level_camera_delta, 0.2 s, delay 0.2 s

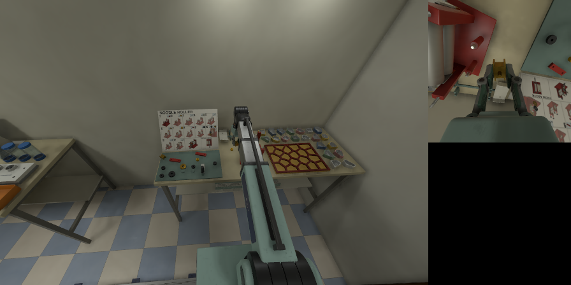R 146 656 684, 0 100 0, -95 0 -32, 24. Base. Camera 791, 0 69 72, 100 0 0

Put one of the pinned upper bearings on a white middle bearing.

R514459522500460500490
